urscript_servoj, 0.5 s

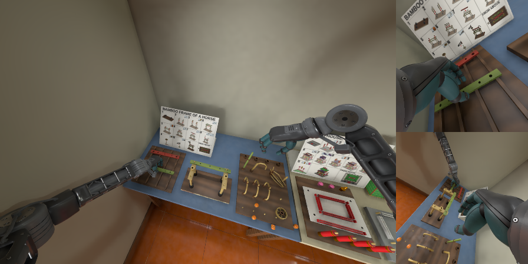R joints 60 54 -43 96 99 -85 -41, 536 -252 419, 0 -1 -100, 24 97 -1, 36, tips 15 21 124, 24 73 126, 7 72 126, -10 40 66. L joints 49 49 -83 78 40 -30 43, 593 298 46, 0 0 -100, -99 17 0, 30, tips 15 -24 125, 24 -69 126, 6 -69 125, -10 -40 66. Torso joints 445. Base. Camera 237 7 855, 64 6 -76, 9 -100 0
servoj([1.0540, 0.9489, -0.7502, 1.6712, 1.7289, -1.4922, -0.7080]) # right
rq_move(160) # right
set_thumb([0.015, 0.021, 0.124]) # right
set_index([0.024, 0.073, 0.126]) # right
set_middle([0.007, 0.072, 0.126]) # right
set_ring([-0.010, 0.040, 0.066]) # right
servoj([0.8619, 0.8526, -1.4412, 1.3595, 0.6964, -0.5297, 0.7574]) # left
rq_move(175) # left
set_thumb([0.015, -0.024, 0.125]) # left
set_index([0.024, -0.069, 0.126]) # left
set_middle([0.006, -0.069, 0.125]) # left
set_ring([-0.010, -0.040, 0.066]) # left
set_torso([0.445])
set_base([0.000, 0.000, 0.0000])

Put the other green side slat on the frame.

set_middle([0.006, 0.072, 0.126]) # right
servoj([0.8251, 0.8116, -1.4390, 1.2846, 0.6669, -0.4724, 0.7549]) # left
set_middle([0.006, -0.068, 0.125]) # left
